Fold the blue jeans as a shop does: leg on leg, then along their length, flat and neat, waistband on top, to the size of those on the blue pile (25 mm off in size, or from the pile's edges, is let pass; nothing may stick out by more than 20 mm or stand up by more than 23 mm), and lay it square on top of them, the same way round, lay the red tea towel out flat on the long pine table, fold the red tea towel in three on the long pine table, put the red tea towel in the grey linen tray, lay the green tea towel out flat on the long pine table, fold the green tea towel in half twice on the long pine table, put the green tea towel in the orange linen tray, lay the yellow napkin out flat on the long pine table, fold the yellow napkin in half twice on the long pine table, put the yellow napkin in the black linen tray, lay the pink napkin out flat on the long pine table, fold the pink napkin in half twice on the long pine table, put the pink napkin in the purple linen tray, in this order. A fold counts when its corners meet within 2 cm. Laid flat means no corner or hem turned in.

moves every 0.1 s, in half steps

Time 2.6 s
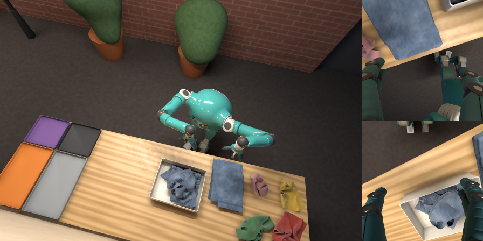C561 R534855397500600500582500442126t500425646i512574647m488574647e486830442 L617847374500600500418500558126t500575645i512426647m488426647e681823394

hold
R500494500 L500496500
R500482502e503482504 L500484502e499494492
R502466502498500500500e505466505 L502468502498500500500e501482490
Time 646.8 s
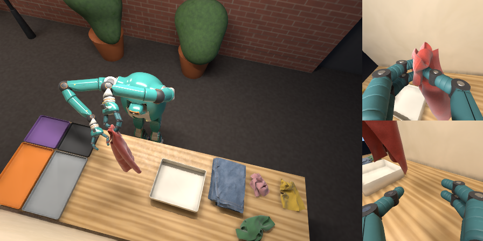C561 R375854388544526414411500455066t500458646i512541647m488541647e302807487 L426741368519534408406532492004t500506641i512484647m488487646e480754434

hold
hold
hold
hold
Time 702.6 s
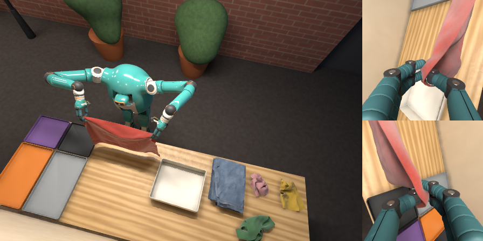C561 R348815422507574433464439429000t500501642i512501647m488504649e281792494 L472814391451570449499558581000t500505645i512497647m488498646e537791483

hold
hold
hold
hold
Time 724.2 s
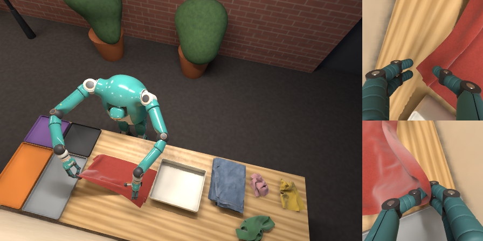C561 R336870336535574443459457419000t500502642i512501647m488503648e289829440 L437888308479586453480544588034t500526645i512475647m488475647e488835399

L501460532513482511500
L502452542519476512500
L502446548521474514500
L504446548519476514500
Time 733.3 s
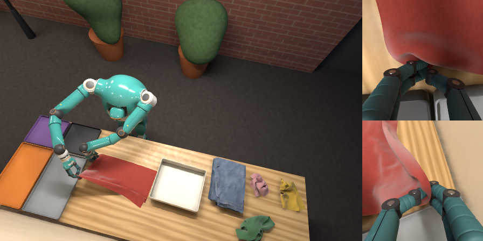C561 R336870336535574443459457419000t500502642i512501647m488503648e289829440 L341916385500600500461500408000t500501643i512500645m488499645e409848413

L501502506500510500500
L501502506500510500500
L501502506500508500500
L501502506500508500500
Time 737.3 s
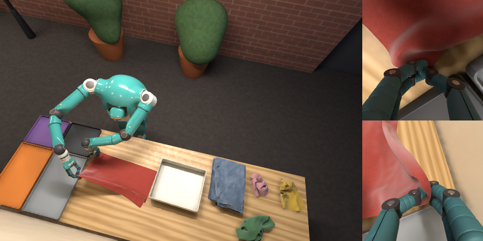C561 R336870336535574443459457419000t500502642i512501647m488503648e289829440 L343916394500600500415500447000t500501643i512501645m488499645e415850410

L502480498
L503464494
L507456489500500502500
L509458483
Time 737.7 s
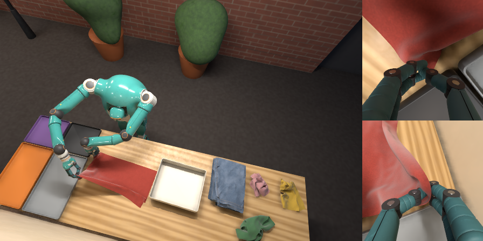C561 R336870336535574442460457420000t500502642i512501647m488503648e289829440 L344908393499600500415499447000t500501643i512500645m488499645e417847408

L512464479i500515491
L510472481
L509482485
L505492493
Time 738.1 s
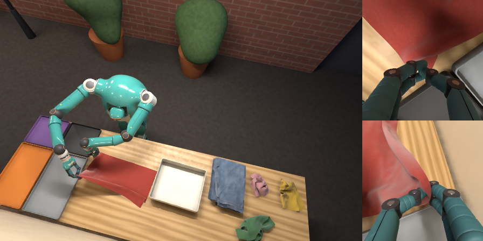C561 R336870336535574442459457419000t500502642i512501647m488503648e289829440 L346903389499600500415499447000t500501643i512500645m488499645e419844405

hold
hold
L500500500
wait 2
L500502502
L500506502
L500510502
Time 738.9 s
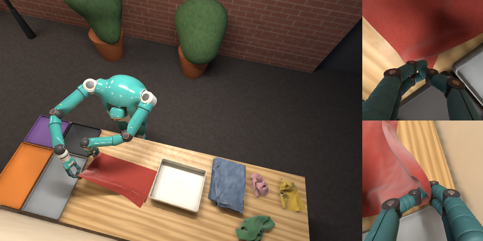C561 R336870336535574442459457419000t500502642i512501647m488503648e289829440 L346903389499600500415499447000t500501643i512500645m488499645e420844405

L500508502
hold
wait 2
Lt500487491i500510493m500510494
L500500500500498500500t500507500i500490500m500491500
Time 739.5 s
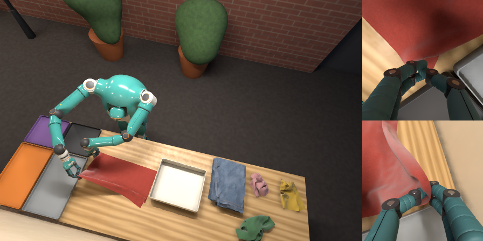C561 R336870336535574443459457419000t500502642i512501647m488503648e289829440 L346904390499600500415499447000t500501643i512500645m488499645e420844405

L500500500500496500500t500528503i500476502m500473502
L500502500500494500500t500534503i500471502m500469502
L500502500500492500500i500476502m500473502
L500502500500490500500i500483500
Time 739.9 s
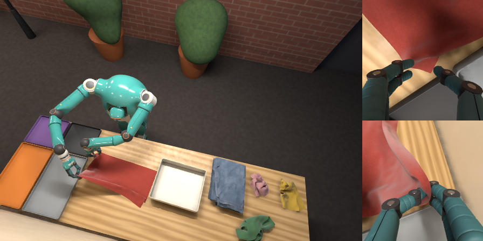C561 R336870336535574443459457419000t500502642i512501647m488503648e289829440 L346904390499600500418499443042t500532645i512474647m488471647e420845405

L498502502500492500500t500505500
L498504502500492500500
L496504502500490500500
L496504502500490500500i500499500
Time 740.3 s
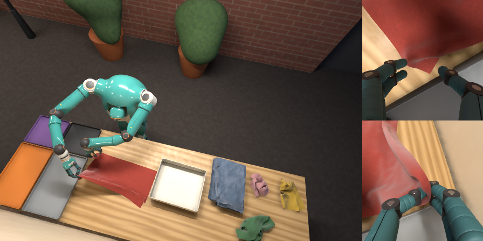C561 R336870336535574443459457419000t500502642i512501647m488503648e289829440 L346905390499600500422500438055t500536645i512465647m488464647e419845406

L498504502500492500500
L498506500500492500500
L498506500500490500500
L496506500500490500500
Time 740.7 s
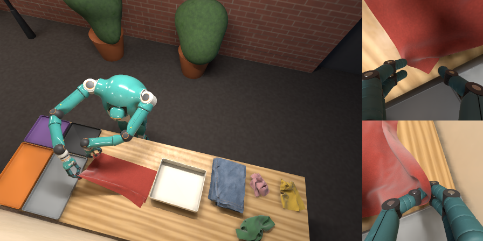C561 R336870336535574443459457419000t500502642i512501647m488503648e289829440 L345906390499600500426500433055t500536645i512465647m488464647e419846406

L498506500500492500500
L498506500500492500500
L500508500500490500500
L500508502500490500500
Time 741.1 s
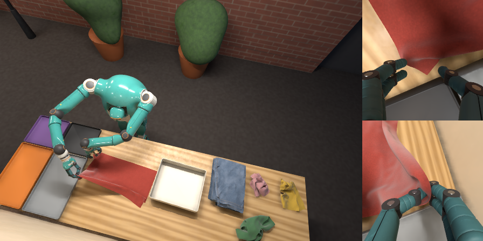C561 R336870336535574443459457419000t500502642i512501647m488503648e289829440 L345907390499600500431500428055t500536645i512465647m488464647e418846407

L500508502500492500500
L500508502500492500500
L500510500500490500500
L498510500500490500500
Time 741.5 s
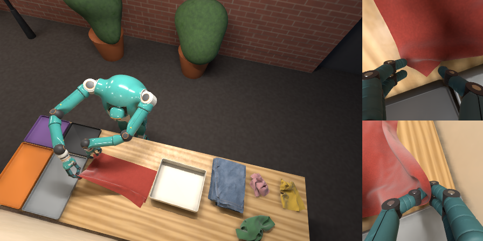C561 R336870336535574443459457419000t500502642i512501647m488503648e289829440 L345909390499600500436500423055t500536645i512465647m488464647e418848407

L498510500500492500500
L500510502500494500500
L502516500
L502522498
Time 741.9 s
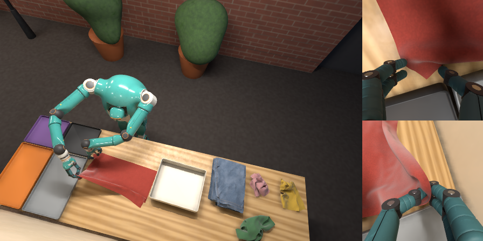C561 R336870336535574443459457419000t500502642i512501647m488503648e289829440 L345912391499600500440500420055t500536645i512465647m488464647e418849408

L500524498
L498522500
L498516502
L500512502
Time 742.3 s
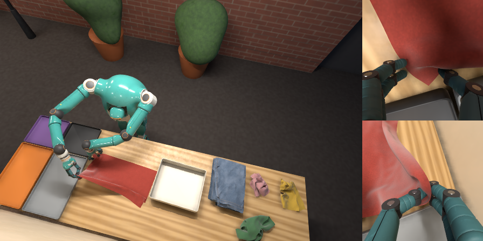C561 R336870336535574442460457420000t500502642i512501647m488503648e289829440 L345915390500600500440500420055t500536645i512465646m488464647e417850409

hold
hold
Li500499501
hold
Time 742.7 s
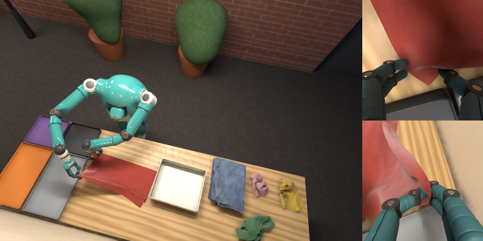C561 R336870336535574443459457419000t500502642i512501647m488503648e289829440 L345915390500600500440500420055t500537645i512465646m488465647e417850409

hold
Li500499502
Lt500501501
hold
L498508500i500498502
L498506500
hold
L500504502
Li500498501
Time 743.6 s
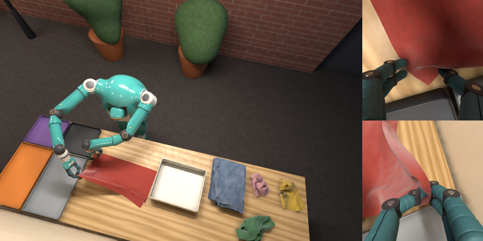C561 R336870336535574443459457419000t500502642i512501647m488503648e289829440 L345915390500600500439500420056t500537646i512465647m488464647e417850409

hold
Lt500500499
hold
Li500497500
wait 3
Lt500495500i500504500m500505500
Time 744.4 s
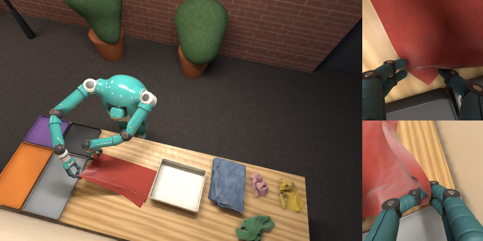C561 R336870336535574442459457420000t500502642i512501647m488503648e289829440 L345915390500600500439500420056t500537645i512465647m488464647e417850409

Li500505500
Lm500505500
L500506500t500495500i500505500m500505500
Lt500495500i500505500m500505500
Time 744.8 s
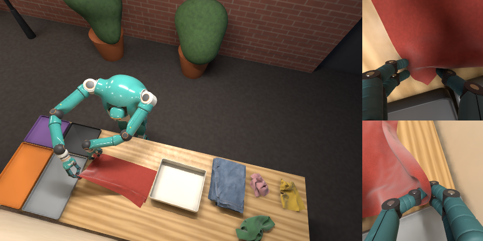C561 R336870336535574442460457420000t500502642i512501647m488503648e289829440 L345915391500600500440500420046t500532645i512468646m488470647e417850409

Lm500505500
Lt500495500i500505500m500505500
Lt500495500i500505500m500505500
Lm500505500
